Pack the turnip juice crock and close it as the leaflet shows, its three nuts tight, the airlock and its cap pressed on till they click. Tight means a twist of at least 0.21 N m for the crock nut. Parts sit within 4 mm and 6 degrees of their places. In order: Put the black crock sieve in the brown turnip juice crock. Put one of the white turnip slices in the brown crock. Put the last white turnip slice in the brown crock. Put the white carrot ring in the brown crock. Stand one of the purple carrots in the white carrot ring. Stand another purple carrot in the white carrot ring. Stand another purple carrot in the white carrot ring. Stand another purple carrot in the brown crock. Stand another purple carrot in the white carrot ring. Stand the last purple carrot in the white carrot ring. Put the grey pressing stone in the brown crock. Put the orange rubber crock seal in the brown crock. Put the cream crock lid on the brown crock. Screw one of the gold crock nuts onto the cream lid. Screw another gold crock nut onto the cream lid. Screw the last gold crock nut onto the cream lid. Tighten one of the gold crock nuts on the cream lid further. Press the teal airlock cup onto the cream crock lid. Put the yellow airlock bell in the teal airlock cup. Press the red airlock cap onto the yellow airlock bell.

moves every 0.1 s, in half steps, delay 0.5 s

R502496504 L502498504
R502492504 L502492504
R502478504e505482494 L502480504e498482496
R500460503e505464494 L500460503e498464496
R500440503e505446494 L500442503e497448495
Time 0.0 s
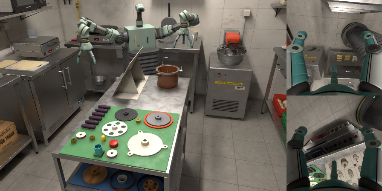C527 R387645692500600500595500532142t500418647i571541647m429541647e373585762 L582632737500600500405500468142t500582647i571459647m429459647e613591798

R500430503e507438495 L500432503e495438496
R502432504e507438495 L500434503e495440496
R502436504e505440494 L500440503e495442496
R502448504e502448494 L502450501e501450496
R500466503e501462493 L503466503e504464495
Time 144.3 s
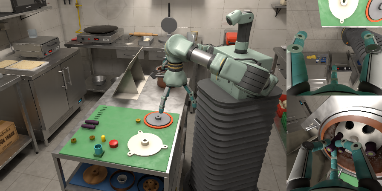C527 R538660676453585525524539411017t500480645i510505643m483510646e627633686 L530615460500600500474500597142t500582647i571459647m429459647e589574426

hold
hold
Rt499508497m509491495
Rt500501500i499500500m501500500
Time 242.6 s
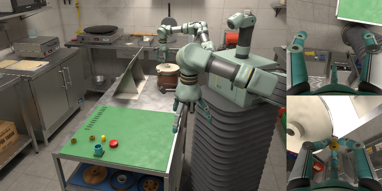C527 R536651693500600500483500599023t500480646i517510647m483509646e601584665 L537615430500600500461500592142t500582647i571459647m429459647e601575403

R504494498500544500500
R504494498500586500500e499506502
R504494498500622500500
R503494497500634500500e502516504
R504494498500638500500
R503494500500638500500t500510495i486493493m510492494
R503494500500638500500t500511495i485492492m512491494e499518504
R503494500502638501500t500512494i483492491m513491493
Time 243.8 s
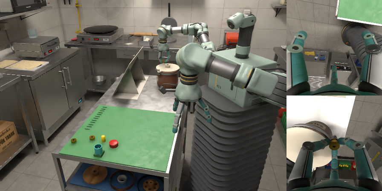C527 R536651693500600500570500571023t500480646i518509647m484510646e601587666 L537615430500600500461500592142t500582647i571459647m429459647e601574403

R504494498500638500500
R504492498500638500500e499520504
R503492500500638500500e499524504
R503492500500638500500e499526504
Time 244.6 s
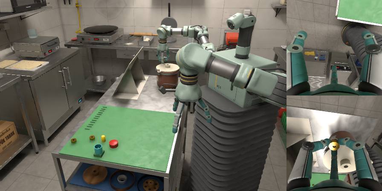C527 R536651693500600500572500431023t500481646i517509646m484510646e602592667 L537615430500600500461500592142t500582647i571459647m429459647e601575403

R503494500500636500500e491530505
R504494498500636500500
R504494498500638500500
R504494498500638500500
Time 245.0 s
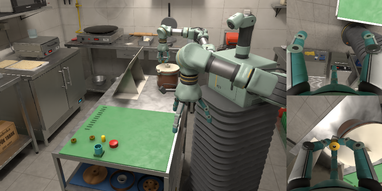C527 R536651693500600500503500400023t500481646i517509646m483510646e602596668 L537615430500600500461500592142t500582647i571459647m429459647e601574403

R504494498500638500500e489528504
R504494498500638500500
R504492498500638500500
R504492498500630500500
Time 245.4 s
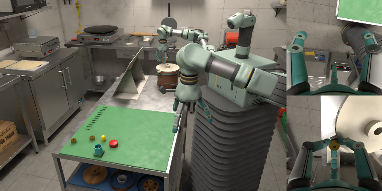C527 R536651693500600500432500427023t500481646i517510646m483509646e602600668 L537615430500600500461500592142t500582647i571459647m429459647e601575403

R504492498500594500500
R504492498500552500500t500510496i487492493m511492494
Rt500508497i490494495m509494496
hold
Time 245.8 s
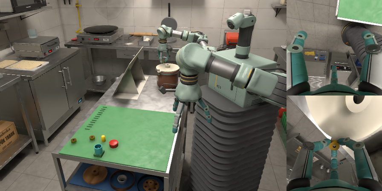C527 R536651693500600500400500496023t500481646i517510646m483509646e601605669 L537615430500600500461500592142t500582647i571459647m429459647e601575403

Rm509493495
Ri489494494
hold
Rt500506497i491495496m506494496
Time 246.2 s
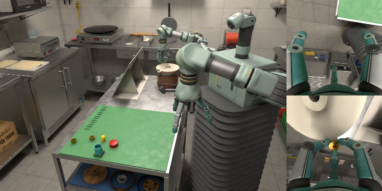C527 R536651693500600500415500552023t500481646i517509646m483509646e601608669 L537615430500600500461500592142t500582647i571459647m429459647e601575403

R504492498502494501500t500502499i497498499m502498499
R504492498502482501500t500499500i501500500m499500500e497502500
R504492498502444501500t500498500i502501500m498501500e497494500
R503494497500404500500t500497500i503501500m497502500e501484498
R501496498500372500500t500496500i503502500m497502500
R501498498500358500500t500493500i506504500m493505500
R503498500500354500500t500494500m494504500e503468497
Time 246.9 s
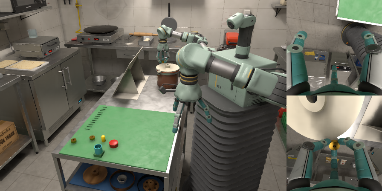C527 R536651693500600500416500554024t500480646i518510647m483510646e600608669 L537615430500600500461500592142t500582647i571459647m429459647e601575403

R503498500500354500500
R501496498500354500500t500498500e501472496
R501496498500354500500
R501498498502352501500e500478497
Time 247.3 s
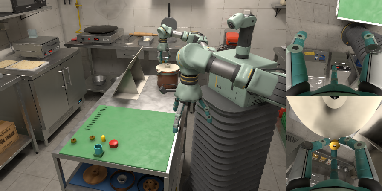C527 R536650693500600500401500513031t500477646i521511647m480512647e601606669 L538615430500600500461500592142t500582647i571459647m429459647e601574403

R503498500502352501500
R504498498502352501500
R504496498500354500500e495476496
R504496498500354500500
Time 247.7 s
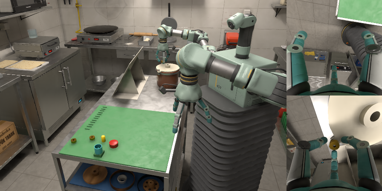C527 R536650693500600500423500436044t500471646i526514647m474515647e602600668 L537615430500600500461500592142t500582647i571459647m429459647e600575403

R503496500502354501500
R503496500502352501500e495478496
R504496498502352501500
R503496497502352501500e495482496
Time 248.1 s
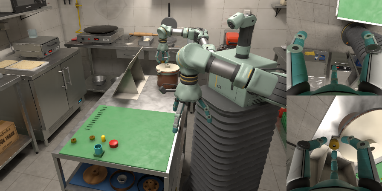C527 R536650693499600500496500400044t500470646i526515647m474515647e602596668 L537615430500600500461500592142t500582647i571459647m429459647e600574403

R504496498502354501500
R501496498501354498500e493486496
R503496500501354498500
R501496498500354500500
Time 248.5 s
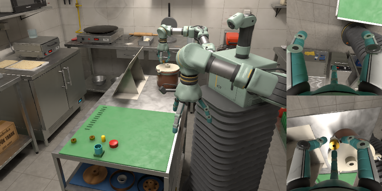C527 R536650693499600500571500430044t500470646i526515647m474515647e602592667 L537615430500600500461500592142t500582647i571459647m429459647e600575403

R503498500500352500500e495486496
R503498500502352501500
R503498500502352501500
R503496500500354500500e495490496
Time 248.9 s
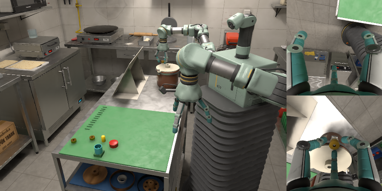C527 R536650693499600500600501505044t500470646i526515647m474515647e602588666 L537615430500600500461500592142t500582647i571459647m429459647e601575403

R503496500500360500500t500504501i495498500m504497500
R503496500500394500500t500512501i488494500m511494500
R503498500500434500500t500512500m511494500
R504498498500470500500t500509499m510494499
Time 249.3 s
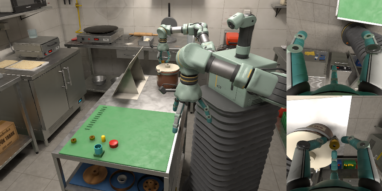C527 R536650693500600500563500577044t500470646i526515647m474515647e601586666 L537615430500600500461500592142t500582647i571459647m429459647e600574403

Rt500505498i495497497m505497498
Rt500509495i489493493m511494494
Rt500514493i483489489m516491490
hold
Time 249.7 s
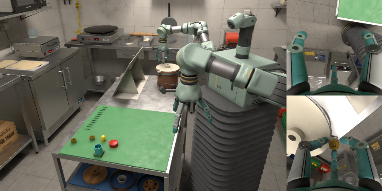C527 R536650693499600500491500600035t500475647i522513647m477513647e600584665 L537615430500600500461500592142t500582647i571459647m429459647e600575403

Rt500513494i484490491
R503494500500524500500
R503496500500564500500e502508501
R503496500500604500500
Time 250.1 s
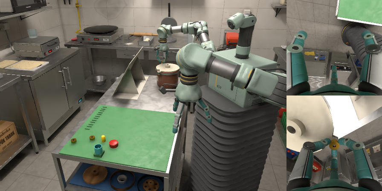C527 R536650693500600500477500597025t500480647i517511647m482510647e600584665 L537615430500600500461500592142t500582647i571459647m429459647e601575403

R504496498500628500500
R503496500500636500500e503514503
R503494500500640500500
R503494500500640500500i483493491m513490492
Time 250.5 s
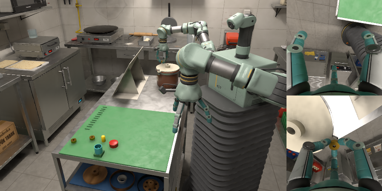C527 R536651693500600500483500599024t500481647i517509646m483510646e600584665 L537615430500600500461500592142t500582647i571459647m429459647e601575403

R503494500500640500500e499516504
R503494500500640500500
R503494500500640500500
R504494498500640500500e499516504
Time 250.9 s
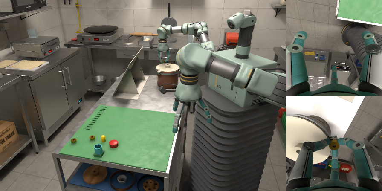C527 R536651693500600500550500586023t500481647i518508646m484511646e601585665 L537615430500600500461500592142t500582647i571459647m429459647e601574403

R504494498500638500500
R504494498500638500500
R504494498500640500500e499520504
R504494498500640500500i484493492m514489492
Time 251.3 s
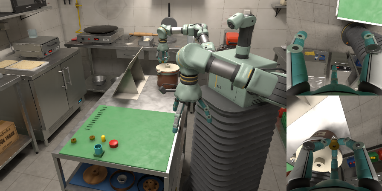C527 R536651693500600500597500525023t500481646i517509646m483511646e601588666 L537615430500600500461500592142t500582647i571459647m429459647e601575403

R504494498500640500500
R503494500500640500500e496522505
R501494498500640500500
R501494498500640500500
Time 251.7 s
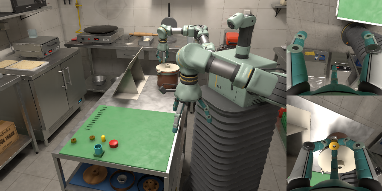C527 R536651693500600500586500449023t500481646i517509646m483511646e602590667 L537615430500600500461500592142t500582647i571459647m429459647e601575403

R501494498499638502500e496526505
R503494500499638502500
R503494500499638502500
R503494500500640500500e495528503
